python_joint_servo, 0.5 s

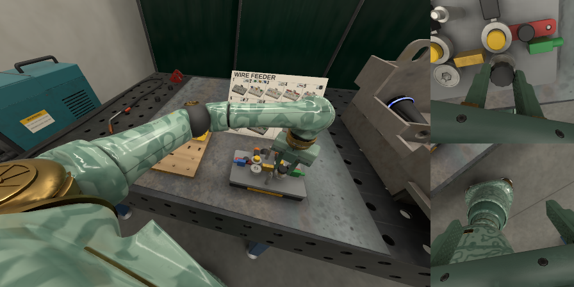R joints 135 50 -89 124 -98 126 -147, 334 -195 333, 0 0 -100, 0 -100 0, 110. L joints 85 12 -76 82 118 -123 -73, 513 26 104, 0 0 -100, -5 -100 0, 30. Torso joints 308. Base. Head 35 44. Camera 145 47 498, 59 41 -70, 57 -82 0
right.servo_j([2.356, 0.875, -1.547, 2.158, -1.706, 2.191, -2.564])
right.gripper.move(0.110)
left.servo_j([1.492, 0.209, -1.334, 1.433, 2.063, -2.140, -1.268])
left.gripper.move(0.030)
torso.move(0.308)
base.move(0.000, 0.000, 0.000)
head.move(0.611, 0.769)

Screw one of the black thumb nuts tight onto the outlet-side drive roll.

right.servo_j([2.356, 0.875, -1.548, 2.157, -1.706, 2.191, -2.564])
left.servo_j([1.371, 0.170, -1.162, 1.431, 2.038, -2.342, -2.349])
left.gripper.move(0.025)
